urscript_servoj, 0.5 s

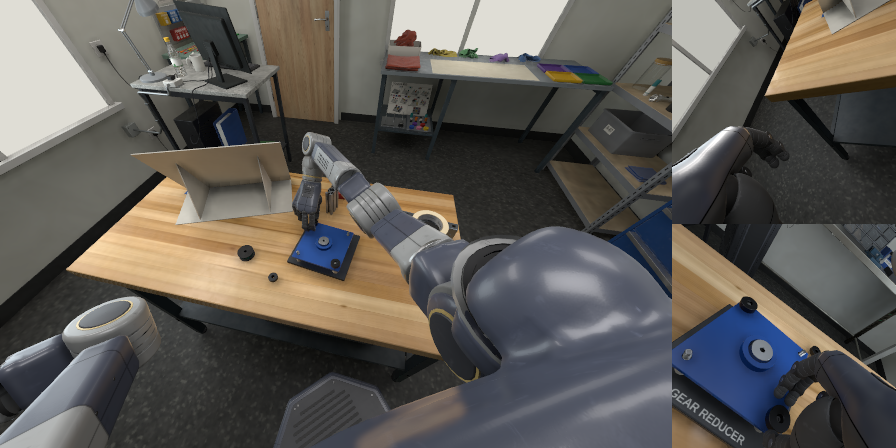R joints 12 71 -27 16 51 -112 -135, 564 -219 867, 0 -1 -100, -70 72 0, 33, tips 15 23 124, 24 71 125, 6 70 125, -10 40 66, -21 39 59. L joints 3 63 77 101 -26 -107 -85, 410 472 944, 0 0 -100, -100 -1 0, 73, tips 15 -3 125, 24 -91 126, 6 -91 126, -10 -40 66, -21 -39 60. Torso joints 580. Base. Head -30 50. Camera 102 -37 1437, 56 -32 -76, -50 -87 0
servoj([0.2036, 1.2345, -0.4792, 0.2792, 0.8928, -1.9561, -2.3481]) # right
rq_move(168) # right
set_thumb([0.015, 0.023, 0.124]) # right
set_index([0.024, 0.071, 0.125]) # right
set_middle([0.006, 0.070, 0.125]) # right
set_ring([-0.010, 0.040, 0.066]) # right
set_little([-0.021, 0.039, 0.059]) # right
servoj([0.0502, 1.0971, 1.3470, 1.7608, -0.4511, -1.8640, -1.4851]) # left
rq_move(62) # left
set_thumb([0.015, -0.003, 0.125]) # left
set_index([0.024, -0.091, 0.126]) # left
set_middle([0.006, -0.091, 0.126]) # left
set_ring([-0.010, -0.040, 0.066]) # left
set_little([-0.021, -0.039, 0.060]) # left
set_torso([0.580])
set_base([0.000, 0.000, 0.0000])
set_head([-0.5182, 0.8664])

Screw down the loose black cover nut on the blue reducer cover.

servoj([0.2018, 1.2367, -0.4787, 0.2723, 0.8917, -1.9508, -2.3473]) # right
rq_move(190) # right
set_thumb([0.015, 0.024, 0.124]) # right
set_index([0.024, 0.065, 0.125]) # right
set_middle([0.006, 0.064, 0.125]) # right
rq_move(61) # left
set_thumb([0.015, -0.002, 0.125]) # left
set_ring([-0.010, -0.041, 0.066]) # left
